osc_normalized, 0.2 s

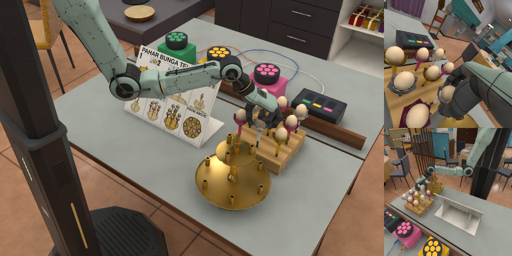R 526 -405 184, 0 0 -100, 63 -77 0, 49, tips 19 21 149, 30 89 150, 8 88 150, -13 51 67. Base. Camera -371 -978 1060, 52 54 -66, 72 -69 0

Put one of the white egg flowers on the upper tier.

[0.000, -0.001, 0.012, 0.000, 0.000, 0.000, 0.41, 0.000, 0.000, 0.000, 0.000, 0.000, 0.000, 0.000, 0.000, 0.000, 0.000, 0.000, 0.000, 0.000, 0.000, 0.000]
